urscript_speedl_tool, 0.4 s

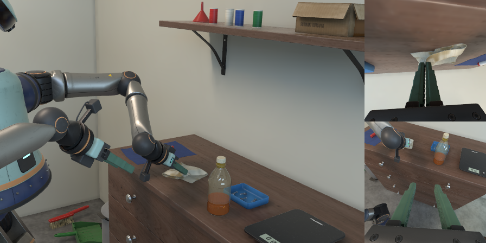R -130 374 914, 51 61 61, 77 0 -64, 39. L 20 540 1292, 53 60 60, -75 -1 66, 2. Camera 581, 1 28 96, 100 -3 0

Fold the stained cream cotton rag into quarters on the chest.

speedl(in_tool([0.011, -0.007, 0.025, 0.00, 0.02, -0.01]), a=5) # right
rq_move(132) # right
speedl(in_tool([-0.053, -0.005, -0.034, -0.12, 0.10, -0.39]), a=5) # left
rq_move(255) # left
